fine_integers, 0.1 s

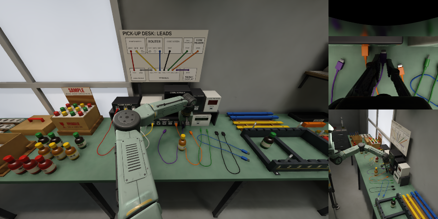R 849 -136 45, 23 0 -97, 1 -100 0, 16. Base. Head 0 33. Camera 245 0 579, 84 0 -54, 0 -100 0
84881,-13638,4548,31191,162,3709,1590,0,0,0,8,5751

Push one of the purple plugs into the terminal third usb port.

85432,-13634,4549,31302,504,2895,6,-3,-1,0,2,5754
